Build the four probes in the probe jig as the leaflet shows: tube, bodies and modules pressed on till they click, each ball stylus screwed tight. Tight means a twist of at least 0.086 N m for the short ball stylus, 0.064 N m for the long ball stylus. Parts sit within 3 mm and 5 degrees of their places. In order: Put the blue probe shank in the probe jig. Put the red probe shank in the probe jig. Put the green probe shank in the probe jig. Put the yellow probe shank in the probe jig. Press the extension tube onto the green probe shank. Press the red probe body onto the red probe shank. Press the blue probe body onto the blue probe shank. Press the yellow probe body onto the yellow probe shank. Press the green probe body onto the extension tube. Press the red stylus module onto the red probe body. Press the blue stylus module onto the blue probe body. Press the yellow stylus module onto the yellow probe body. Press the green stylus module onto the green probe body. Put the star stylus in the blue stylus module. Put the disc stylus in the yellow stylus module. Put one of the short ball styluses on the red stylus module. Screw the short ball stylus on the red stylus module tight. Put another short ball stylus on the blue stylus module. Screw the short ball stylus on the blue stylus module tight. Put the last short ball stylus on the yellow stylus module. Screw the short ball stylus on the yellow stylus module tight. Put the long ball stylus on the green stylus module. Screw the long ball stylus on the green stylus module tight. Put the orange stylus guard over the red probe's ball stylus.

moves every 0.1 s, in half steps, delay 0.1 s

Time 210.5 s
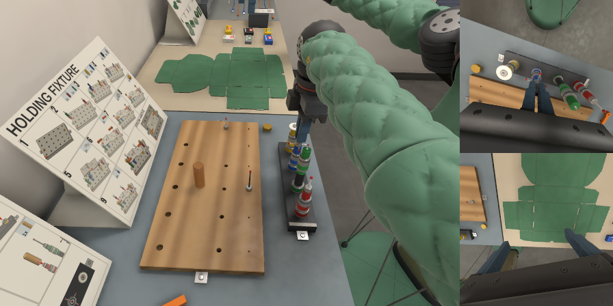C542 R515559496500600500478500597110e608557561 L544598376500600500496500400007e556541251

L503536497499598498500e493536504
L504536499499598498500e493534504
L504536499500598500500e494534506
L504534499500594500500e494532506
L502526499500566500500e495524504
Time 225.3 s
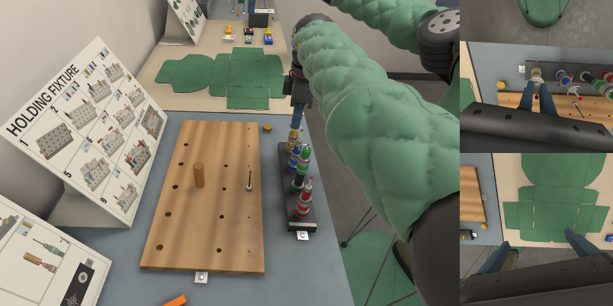C542 R515559496501600500478500597110e608557561 L545600394500600500467500406013e550535268

L504504499500616500500
L504504499500612500500e494526506
L504504499500568500500
L504504499500528500500
hold
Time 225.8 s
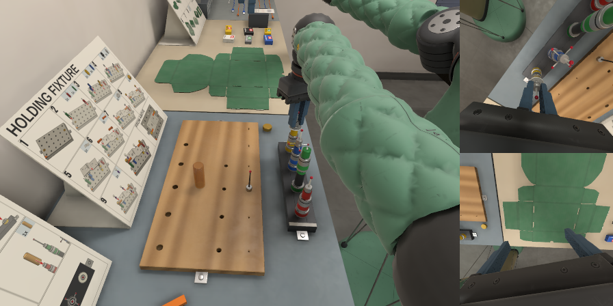C542 R515559496501600500478500597110e608557561 L545600394500600500408500461013e549540268

hold
L504504499500500500510
L504504499500500500508
hold
hold
L502498499500492500500
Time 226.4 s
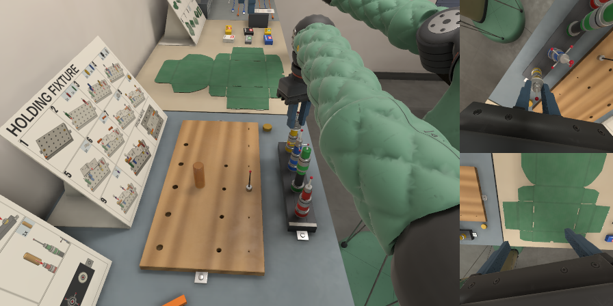C542 R515559496501600500478500597110e608557561 L545601394500600500408500462021e549541268

L503496497500454500500
L505494496500414500500
L505494496500392500500e501482504
L503494497500390500500
L502496499500386500500e500480508
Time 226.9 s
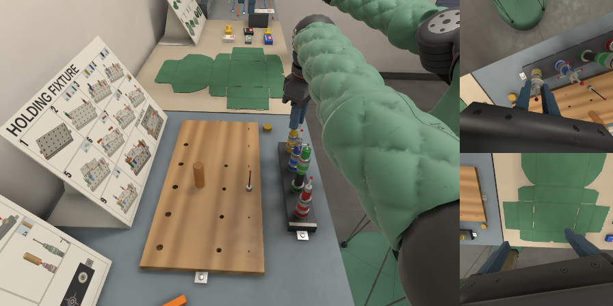C542 R515559496501600500478500597110e608557561 L545601394500600500447500415021e549538268

L502496499500386500500
L502496499500386500500e501476510
L502498499500388500500
L501496498501388502500e503476510
L503498497501388502500
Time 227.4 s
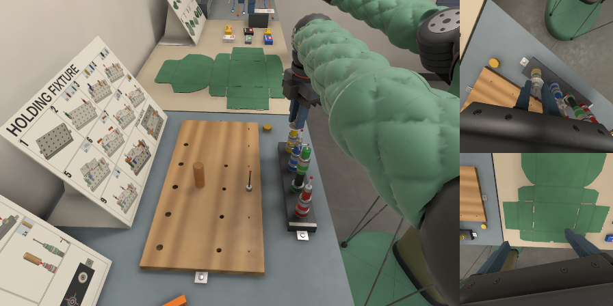C542 R515559496501600500478500597110e609556561 L545600394500600500546500411021e550531268

L504496499500388500500e503474510
L502496499500390500500
L502498499500388500500e503474510
L501498498500388500500
L504496499502388499500e506470513
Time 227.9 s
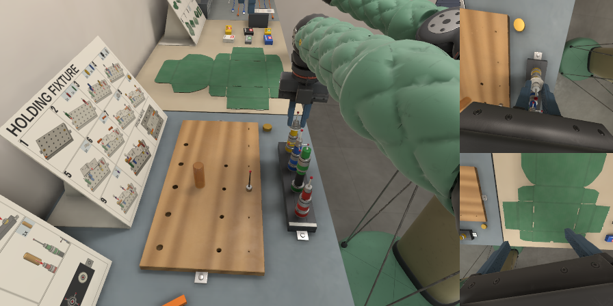C542 R515559496501600500478500597110e608557561 L545600394500600500600500494021e552523270

L503496497502388499500
L502496499500388500500e505468515
L502498499500388500500
L504498499500388500500e508464519
L503498497500384500500
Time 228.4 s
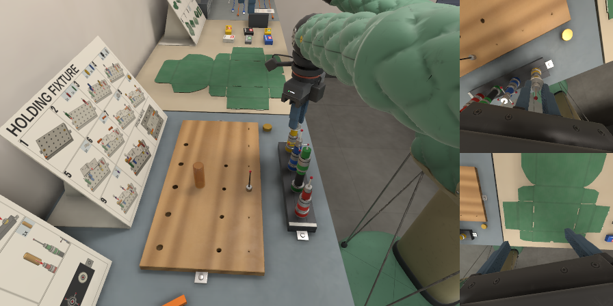C542 R515559496501600500478500597110e609556561 L545601394500600500557500582021e555513272

L502496499500384500500e511458522
L502496499500382500500
L502496499500380500500e512456526
L503498497501382502500
L503496497501382502500e518452530
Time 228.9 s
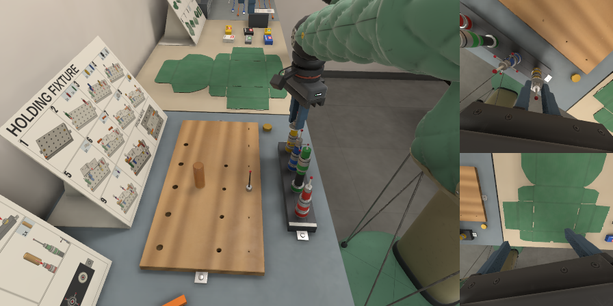C542 R515559496501600500478500597110e608557561 L545600394500600500455500589021e559500276

L504496499502382499500
L502496499502392499500e517456535
L501498498500434500500
L502496499500478500500
hold
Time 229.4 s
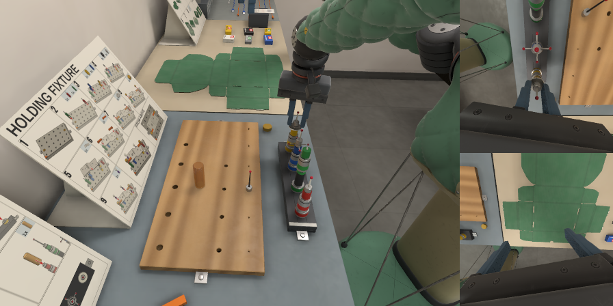C542 R515559496500600500478500597110e608556561 L545600394500600500404500527021e565487283

L501498498
hold
L504498499501500502479
L504496499
hold
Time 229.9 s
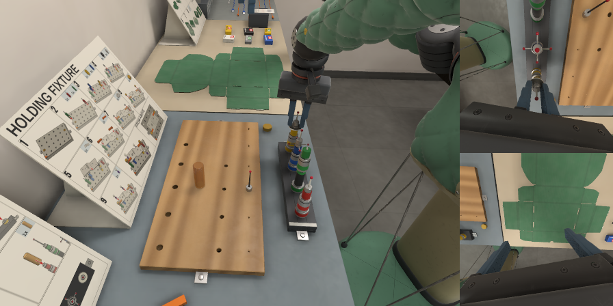C542 R515559496501600500478500597110e608556561 L545601394500600500404500527014e565487283

hold
hold
L502498499500530500500
L504498499500576500500
L503500497500608500500e467566481
L501500498500618500500
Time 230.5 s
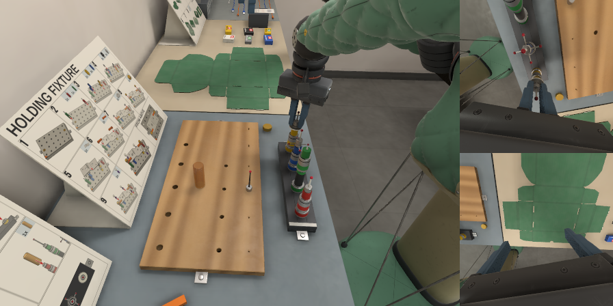C542 R515559496501600500478500597110e608557561 L545601394500600500419499559013e563491280

L504500499500618500500e471564486
L504500499498620501500
L504500499498618501500e474558491
L502500499500618500500
L504500499500616500500e479556492
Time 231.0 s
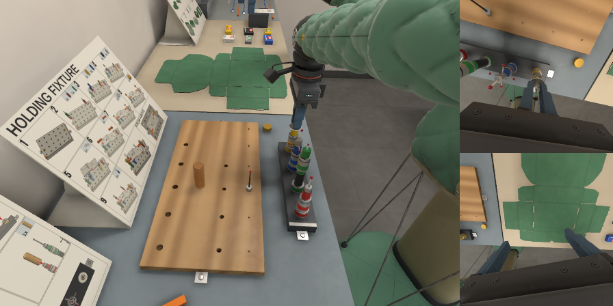C542 R515559496501600500478500597110e608556561 L545601394499600500513500599013e557505274

L504500499500616500500
L504500499500612500500e483548499
L504500499499614498500
L504500499500612500500e484546501
L504500499500614500500
